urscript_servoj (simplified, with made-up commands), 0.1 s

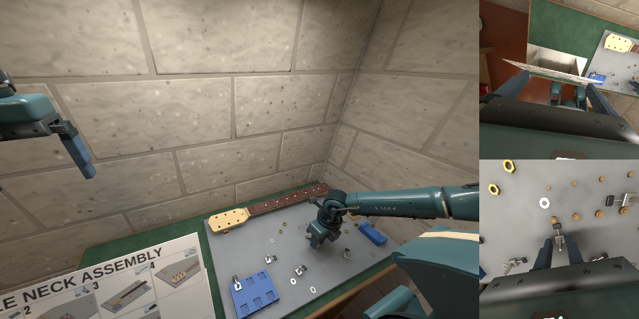R joints 81 85 -118 112 -106 56 -153, 316 -421 41, 1 1 -100, 8 -100 -1, 27. L joints 122 42 -91 98 117 -106 60, 414 184 448, 0 0 -100, 0 -100 0, 110. Torso joints 442. Base. Head -22 32. Camera 112 -34 609, 79 -32 -53, -37 -93 0
right: servoj([1.4160, 1.4841, -2.0518, 1.9465, -1.8423, 0.9794, -2.6748])
right: rq_move(193)
left: servoj([2.1375, 0.7352, -1.5948, 1.7178, 2.0506, -1.8523, 1.0467])
left: rq_move(0)
set_torso([0.442])
set_base([0.000, 0.000, 0.0000])
set_head([-0.3832, 0.5598])

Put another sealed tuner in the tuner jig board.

right: servoj([1.3961, 1.4688, -2.0605, 1.9274, -1.8503, 0.9498, -2.6749])
